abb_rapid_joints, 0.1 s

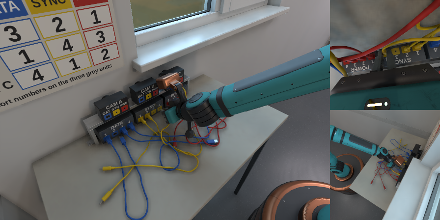R joints -46 6 122 93 -22 -75, 627 468 27, 77 25 -59, -31 95 0, 11. Camera 131 655 506, 70 -26 -66, -37 -93 -3
MoveAbsJ [-46.2,6.3,122.0,92.6,-22.4,-75.4], vmax, fine, tool0;
g_MoveTo 10.7;

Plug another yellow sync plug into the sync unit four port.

MoveAbsJ [-45.8,6.7,121.5,92.6,-22.1,-75.8], vmax, fine, tool0;
g_MoveTo 0.0;
